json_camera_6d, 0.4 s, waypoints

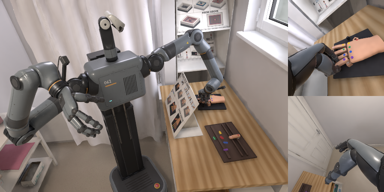R -146 57 622, 85 33 41, 5 72 -69, 96, tips 17 -13 122, 29 106 123, 6 107 125, -18 107 121. L 461 36 1449, 12 83 54, 27 50 -83, 9, tips 16 -33 123, 25 -59 125, 6 -58 124, -14 -42 57. Base. Camera 953, -11 -82 -56
{"right": {"position": [-0.146, 0.057, 0.622], "rotation": [0.522, -0.606, -0.600, 0.047, 0.723, -0.689], "gripper": 0.096, "thumb": [0.017, -0.013, 0.122], "index": [0.029, 0.106, 0.123], "middle": [0.006, 0.107, 0.125], "ring": [-0.018, 0.107, 0.121]}, "left": {"position": [0.461, 0.036, 1.449], "rotation": [0.957, -0.242, 0.162, 0.266, 0.498, -0.825], "gripper": 0.009, "thumb": [0.016, -0.033, 0.123], "index": [0.025, -0.059, 0.125], "middle": [0.006, -0.058, 0.124], "ring": [-0.014, -0.042, 0.057]}, "base": [0.000, 0.000, 0.000]}

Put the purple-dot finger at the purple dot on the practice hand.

{"right": {"position": [-0.146, 0.057, 0.622], "rotation": [0.522, -0.606, -0.600, 0.047, 0.723, -0.689], "gripper": 0.096, "thumb": [0.017, -0.013, 0.122], "index": [0.029, 0.106, 0.124], "middle": [0.006, 0.107, 0.125], "ring": [-0.018, 0.107, 0.121]}, "left": {"position": [0.460, 0.045, 1.452], "rotation": [0.944, -0.311, 0.112, 0.270, 0.533, -0.802], "gripper": 0.000, "thumb": [0.021, -0.060, 0.112], "index": [0.024, -0.045, 0.119], "middle": [0.006, -0.046, 0.118], "ring": [-0.013, -0.042, 0.057]}, "base": [0.000, 0.000, 0.000]}
